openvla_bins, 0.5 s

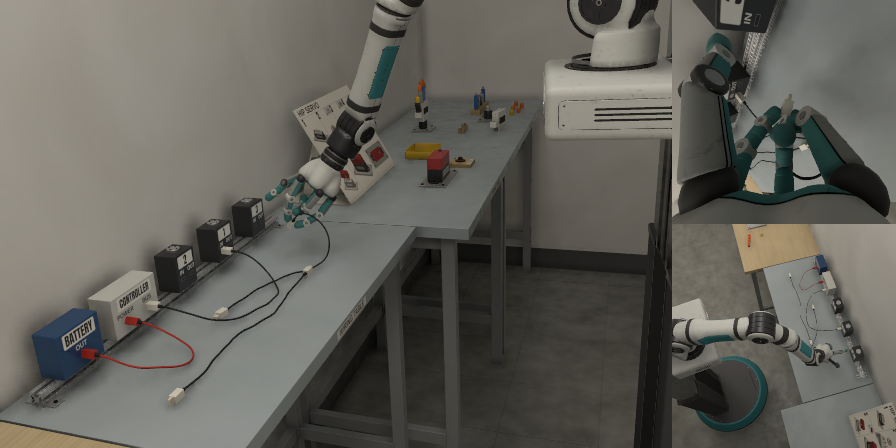R -96 -13 1639, -56 80 20, 64 57 -51, 68, tips 0 -91 147, -13 4 123, 9 12 149, 13 -17 92, -8 -7 148. Base. Camera 610, -7 -94 -33

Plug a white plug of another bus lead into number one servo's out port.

104 143 111 102 102 190 87 128 128 128 128 128 128 128 128 128 128 128 128 128 128 128 128 128 128
